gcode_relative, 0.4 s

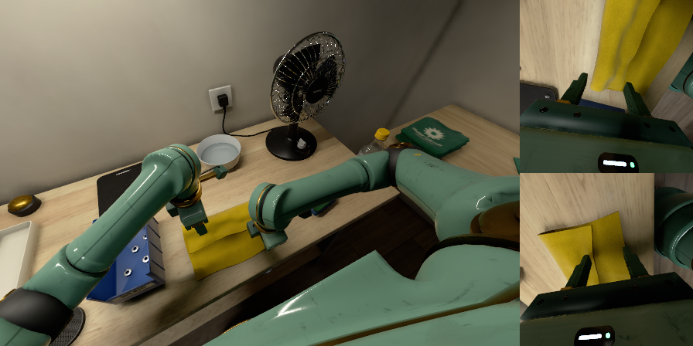R 317 -137 32, 19 -1 -98, -98 -1 -19, 57. L 400 8 91, 9 1 -100, -100 -1 -9, 65. Base. Head -25 50. Camera 115 -33 556, 58 -27 -77, -42 -91 0

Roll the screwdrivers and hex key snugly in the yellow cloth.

T1 G91 G1 X-11.0 Y1.2 Z14.4 A0.1 B8.1 C0.0 S66.4
T2 G91 G1 X15.2 Y-1.0 Z-3.1 A0.1 B5.3 C0.0 S80.4
